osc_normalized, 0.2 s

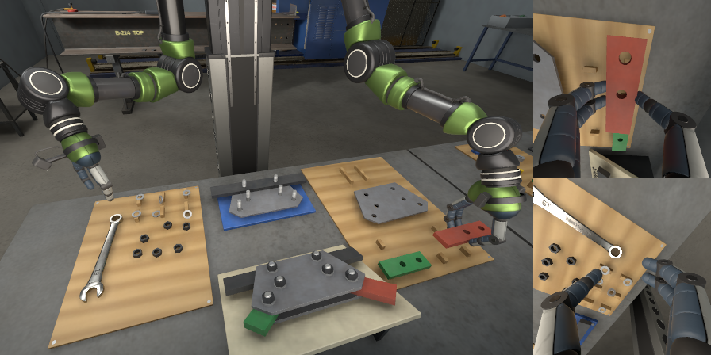R 355 -450 108, 0 0 -100, -82 -58 0, 55, tips 0 -37 146, 12 35 146, -12 35 146. L 688 370 78, 1 1 -100, 100 -1 1, 33, tips 0 24 144, 12 -26 147, -12 -26 146. Base. Camera 910 -203 537, -74 24 -63, 28 96 4

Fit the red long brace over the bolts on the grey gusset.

[0.000, 0.000, 0.000, 0.000, 0.000, 0.000, 0.12, 0.000, 0.000, 0.000, 0.000, 0.000, 0.000, 0.000, 0.000, 0.000, -0.238, -0.080, 0.023, 0.000, 0.000, 0.000, 0.72, 0.000, 0.000, 0.000, 0.000, 0.000, 0.000, 0.000, 0.000, 0.000, 0.000, 0.000, 0.000]
